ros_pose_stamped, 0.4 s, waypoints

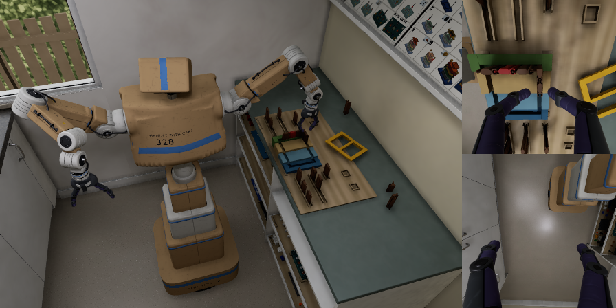R 255 -380 269, 0 0 -100, 0 100 0, 126, tips 0 -74 146, 0 74 147. L -25 674 136, 1 0 -100, -3 100 0, 28, tips 0 23 145, 0 -22 146. Base. Camera 1193 -68 1390, -67 18 -72, 27 96 -1
right_pose: {position: {x: 0.2550, y: -0.3802, z: 0.2689}, orientation: {x: 0.000, y: -1.000, z: 0.000, w: 0.001}}
right_gripper: {position: 0.1261}
right_thumb: {thumb_x: 0.0000, thumb_y: -0.0744, thumb_z: 0.1461}
right_index: {index_x: 0.0000, index_y: 0.0736, index_z: 0.1467}
left_pose: {position: {x: -0.0251, y: 0.6736, z: 0.1363}, orientation: {x: -0.014, y: 1.000, z: 0.001, w: 0.003}}
left_gripper: {position: 0.0284}
left_thumb: {thumb_x: 0.0000, thumb_y: 0.0229, thumb_z: 0.1455}
left_index: {index_x: 0.0000, index_y: -0.0221, index_z: 0.1463}
base: {forward: 0.0000, left: 0.0000, turn_left: 0.000}

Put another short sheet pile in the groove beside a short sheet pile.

right_pose: {position: {x: 0.2550, y: -0.3802, z: 0.2688}, orientation: {x: 0.000, y: -1.000, z: -0.001, w: 0.000}}
left_pose: {position: {x: -0.0535, y: 0.6543, z: 0.1361}, orientation: {x: -0.243, y: 0.970, z: 0.001, w: 0.002}}
left_gripper: {position: 0.0294}
left_thumb: {thumb_x: 0.0000, thumb_y: 0.0227, thumb_z: 0.1454}
left_index: {index_x: 0.0000, index_y: -0.0220, index_z: 0.1463}
base: {forward: 0.0001, left: 0.0000, turn_left: 0.000}
